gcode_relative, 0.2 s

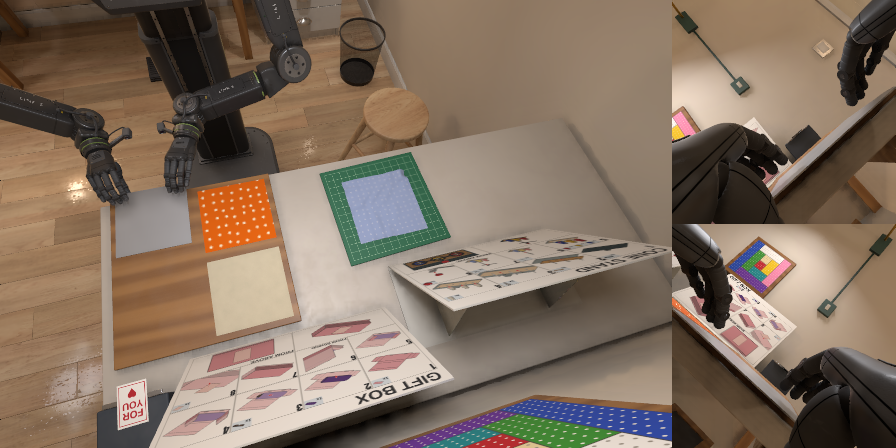R 430 -182 851, 72 20 -67, 65 18 74, 67, tips 13 -2 104, 18 78 105, 3 78 105, -10 81 102, -24 81 89. L 431 -57 852, 72 -19 -67, -64 17 -75, 68, tips 13 2 104, 18 -79 105, 3 -79 105, -11 -81 103, -24 -81 89. Base. Camera 944 160 1633, -37 16 -91, 26 96 6

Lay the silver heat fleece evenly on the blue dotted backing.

T1 G91 G1 X0.5 Y0.2 Z0.7 A0.0 B0.0 C0.0 S69.5
T1 M100 (middle) 0.0 1.0 0.3
T2 G91 G1 X-0.5 Y0.1 Z1.1 A0.0 B0.0 C0.0 S69.3
